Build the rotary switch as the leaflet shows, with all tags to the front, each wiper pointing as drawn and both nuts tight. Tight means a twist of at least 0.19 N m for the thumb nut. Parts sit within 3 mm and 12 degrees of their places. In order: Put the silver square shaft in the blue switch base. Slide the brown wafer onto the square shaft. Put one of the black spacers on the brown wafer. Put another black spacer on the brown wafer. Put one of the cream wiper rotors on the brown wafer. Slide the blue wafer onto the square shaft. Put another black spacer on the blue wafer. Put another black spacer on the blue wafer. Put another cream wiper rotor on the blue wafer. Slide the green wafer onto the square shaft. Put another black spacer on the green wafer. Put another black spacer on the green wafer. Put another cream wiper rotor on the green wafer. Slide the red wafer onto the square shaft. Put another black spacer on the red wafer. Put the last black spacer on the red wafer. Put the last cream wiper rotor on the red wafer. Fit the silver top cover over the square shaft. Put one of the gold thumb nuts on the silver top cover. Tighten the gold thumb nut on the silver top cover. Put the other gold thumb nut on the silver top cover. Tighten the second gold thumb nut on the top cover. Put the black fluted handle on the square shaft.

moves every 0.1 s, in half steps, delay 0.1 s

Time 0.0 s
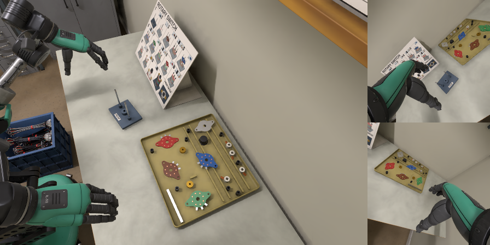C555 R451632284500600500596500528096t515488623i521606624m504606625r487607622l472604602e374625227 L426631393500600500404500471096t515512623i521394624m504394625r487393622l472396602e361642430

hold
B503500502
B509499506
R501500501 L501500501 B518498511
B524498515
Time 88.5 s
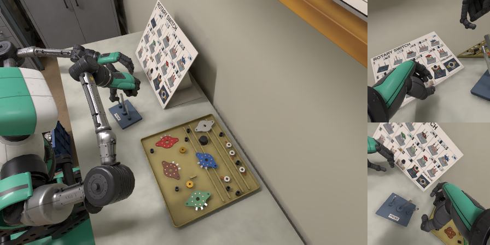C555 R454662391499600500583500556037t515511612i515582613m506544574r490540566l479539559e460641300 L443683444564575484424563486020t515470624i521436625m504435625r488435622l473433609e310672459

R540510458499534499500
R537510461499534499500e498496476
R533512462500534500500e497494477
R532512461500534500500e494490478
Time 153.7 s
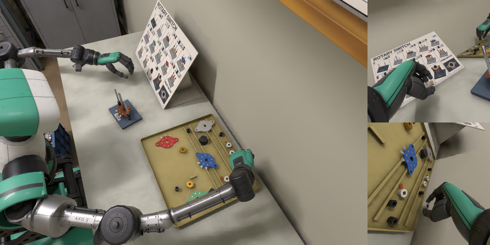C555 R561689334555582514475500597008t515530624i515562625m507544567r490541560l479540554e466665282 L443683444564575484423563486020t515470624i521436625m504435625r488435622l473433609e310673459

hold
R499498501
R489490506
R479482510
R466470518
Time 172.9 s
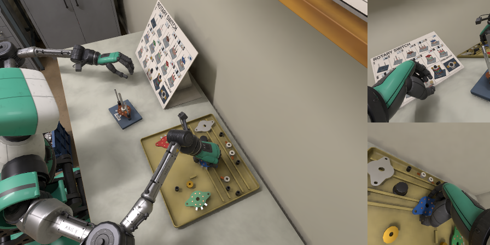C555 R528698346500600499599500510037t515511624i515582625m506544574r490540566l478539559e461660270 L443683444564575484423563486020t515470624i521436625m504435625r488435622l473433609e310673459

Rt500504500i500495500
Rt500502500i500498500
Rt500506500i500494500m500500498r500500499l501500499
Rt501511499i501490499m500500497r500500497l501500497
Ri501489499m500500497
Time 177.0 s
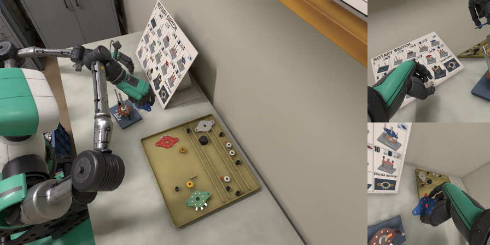C555 R466661386500600502598500483033t515514624i515579625m506545563r490543555l478542551e454632305 L443683444564575484424563486020t515470624i521436625m504435625r488435622l473433609e310673459

R436500541500506500500e463470548
R434496540500506500500e461472546
R436496538501506501500e467484549
R444498535501506501500
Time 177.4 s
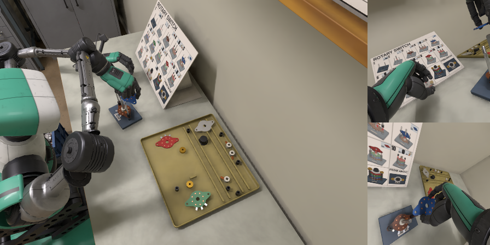C555 R453661394500600502598500478033t515514624i515579625m506545563r490543555l478542551e447627315 L443683444564575484424563486020t515470624i521436625m504435625r488435622l473433609e310673459

R455502529
R468504522
R479504513
R489508506
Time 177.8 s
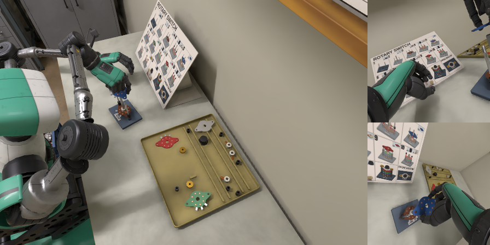C555 R444662400500600503597501476033t515514624i515579625m506545563r490543555l478542551e442626323 L443683444564575484423563486020t515470624i521436625m504435625r488435622l473433609e310673459

R497510503
R499510501
R499508501
R499506501
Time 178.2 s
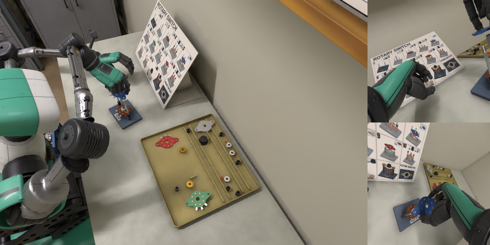C555 R443664401500600503597501476033t515514624i515579625m506545563r490543555l478542551e442627325 L443683444564575484423563486020t515470624i521436625m504435625r488435622l473433609e310673459

R500504500
R500504500
hold
hold
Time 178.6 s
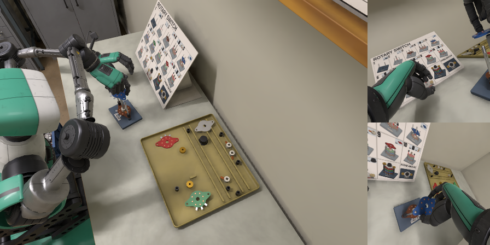C555 R443665401500600503597501476033t515514624i515579625m506545563r490543555l478542551e442627325 L443683444564575484423563486020t515470624i521436625m504435625r488435622l473433609e310673459

hold
R499500499499502501500
R500502500494502503500
R501504501493502504500
R501506501
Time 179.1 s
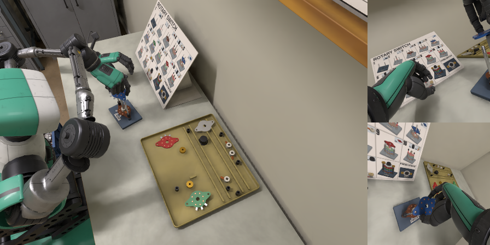C555 R443665401498600501597502475033t515514624i515579625m506545563r490543555l478542551e442628325 L443683444564575484423563486020t515470624i521436625m504435625r488435622l473433609e310673459

R503508500
R501508499
R501506499
R499506499
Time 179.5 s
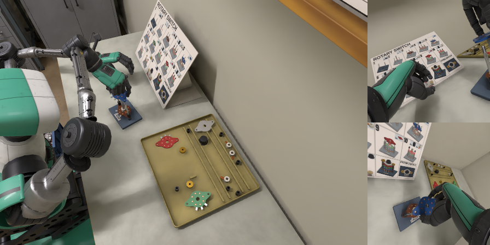C555 R444667401498600499597502475033t515514624i515579625m506545563r490543555l478542551e443629326 L443683444564575484423563486020t515470624i521436625m504435625r488435622l473433609e310673459

R499506499
R499506499
R497504500
R497502500
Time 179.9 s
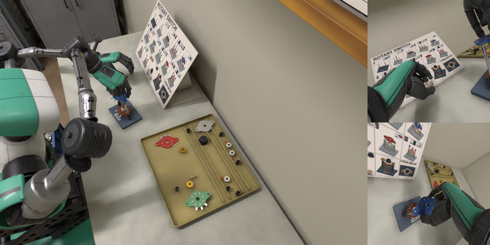C555 R444668401498600499597502475033t515514624i515579625m506545563r490543555l478542551e443629326 L443683444564575484423563486020t515470624i521436625m504435625r488435622l473433609e310673459

R497502500
R500502500
hold
hold
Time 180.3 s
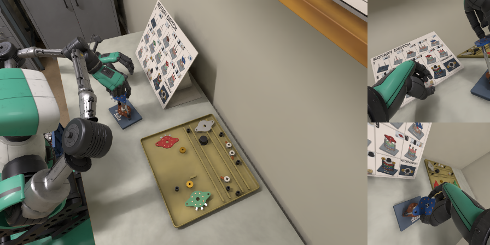C555 R443669401498600499597502475033t515514624i515579625m506545563r490543555l478542551e443629326 L443683444564575484423563486020t515470624i521436625m504435625r488435622l473433609e310673459

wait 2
R501500499
R501500499500498500500
hold
R500500500
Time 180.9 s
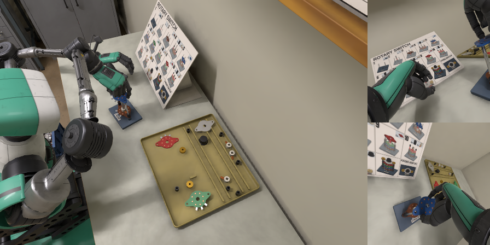C555 R444669401498600499597502476033t515514624i515579625m506545563r490543555l478542551e443629326 L443683444564575484423563486020t515470624i521436625m504435625r488435622l473433609e310673459

R499502499
hold
R499502499
R501504499
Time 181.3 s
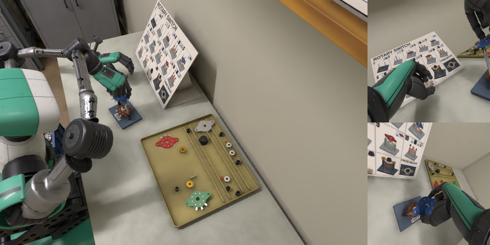C555 R444670401498600499597502476033t515514624i515579625m506545563r490543555l478542551e444630326 L443683444564575484423563486020t515470624i521436625m504435625r488435622l473433609e310673459

R501506499
R500506500
R500506500
R499508499e497496500
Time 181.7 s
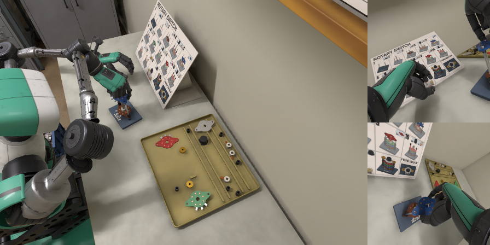C555 R444671401498600499597502476033t515513624i515578625m506545563r490543555l478542551e444630326 L443683444564575484424563486020t515470624i521436625m504435625r488435622l473433609e310673459

R499508499
R499508499
R500508500
R500508500
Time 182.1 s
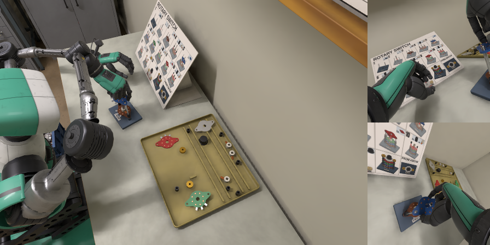C555 R443673401498600499597502476033t515514624i515578625m506545563r490543555l478542551e444630326 L443683444564575484423563486020t515470624i521436625m504435625r488435622l473433609e310673459

hold
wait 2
Rt500508499i500493499
Rt500501500i500499500
Rt500499500i500501500
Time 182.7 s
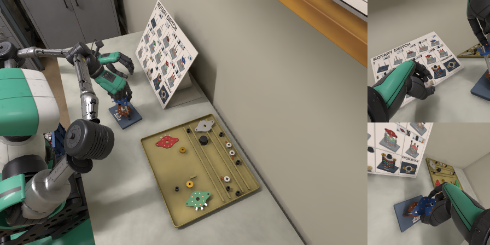C555 R443674401498600499597502476034t515513624i515579625m506545563r490543555l478542551e444630326 L443683444564575484423563486020t515470624i521436625m504435625r488435622l473433609e310673459

Rt500498500i500501500
Rt500498500i500502500
Rt500498500i500502500
Rt500496500i500505500m500499503r500498502l500498502
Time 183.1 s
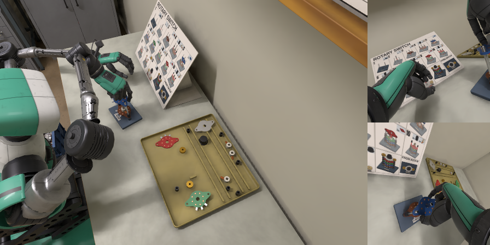C555 R443674401498600499597502476037t515511624i515581625m506545563r490543555l478542551e444630326 L443683444564575484423563486020t515470624i521436625m504435625r488435622l473433609e310673459

Rt500497500i500504500m500499507r500499504l500499503
Rm500498507r500498507l500498504
Rm500500506l501499506
R499496499m500500505r500500504
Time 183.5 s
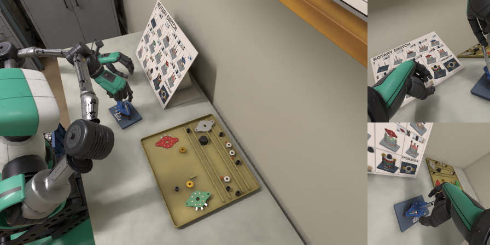C555 R443673401498600499597502476041t515508625i515585625m506543570r490541561l478540554e444630326 L443683444564575484423563486020t515470624i521436625m504435625r488435622l473433609e310673459

R500492500r500500502l501499504
R500482500t500501500r500500502
R500470500
R500460500r500500502
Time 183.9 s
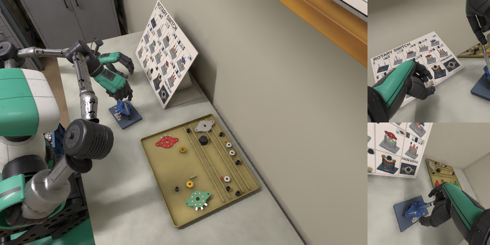C555 R444671401498600499597502476041t515508624i515585625m506543574r490541564l479539559e444630326 L443683444564575484423563486020t515470624i521436625m504435625r488435622l473433609e310673459

R501456499r500499501
R501460499r500499501
R501476499m500500501
hold
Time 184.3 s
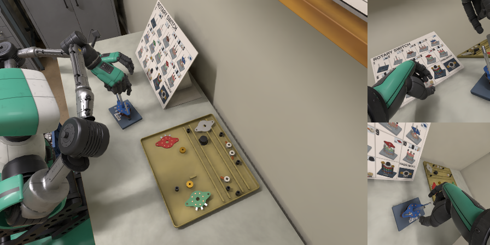C555 R444663400498600499597502476041t515508624i515585625m506543574r490540566l479539559e442627326 L443683444564575484424563486020t515470624i521436625m504435625r488435622l473433609e310673459

hold
R504496493500498500500t500501500i500498500
R510492484500496500500t500506500i500492500
R521490470500490500500t500511500i500487500
R532490458500484500500t500511500i500488500e524496443
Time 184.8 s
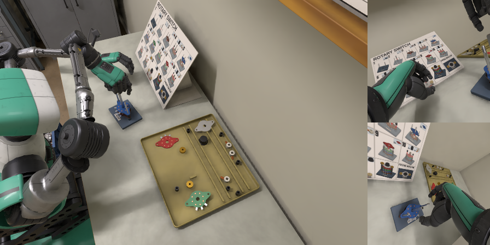C555 R445662399498600499597502477039t515510624i515583625m506543575r490540566l479539559e443627324 L443683445564575484423563486020t515470624i521436625m504435625r488435622l473433609e310673459

R537494450500476500500t500510500i500489500
R536498448501470499500t500509500i500495500
R536498448501468499500t500504500i500495500
R537496447499468499500t500503500
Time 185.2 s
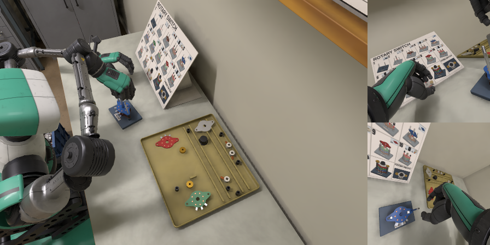C555 R452661390498600500600502493019t515522625i515569625m506543574r490540566l479539559e449628311 L443683444564575484424563486020t515470624i521436625m504435625r488435622l473433609e310673459

R540500444499472499500t500501499
R541506440500476500500t501507499i501493499m500500498r500500499l500500499e521524417
R542512433500480500500t500501500i500499500m500501500r500500501l500500501e515528412
R544516428500480500500t500504499i500496499m500500499r500500499l501500500e512536409
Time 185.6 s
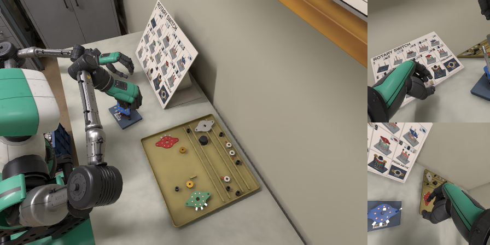C555 R460661378499600499599501514014t515526624i515566625m506543574r490540566l479539559e455632294 L443683445564575484424563486020t515470624i521436625m504435625r488435622l473433609e310673459

R546524428500478500500t499498500i499503500m500500501r500500501l500500501e511546408
R548530430500478500500e505550408
R546534425500480500500e496554408
R546536425500480500500t500499501e489558410
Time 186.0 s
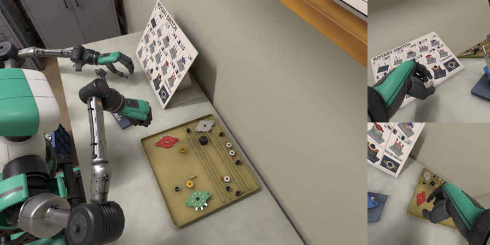C555 R470666364499600499596501529012t515528624i515565625m506543574r490540566l479539560e456641275 L443683444564575484424563486020t515470624i521436625m504435625r488435622l473433609e310673459

R549536428500478500500e482558414
R551534430500478500500e476554421
R549536428500480500500e470554424
R546536428501480499500
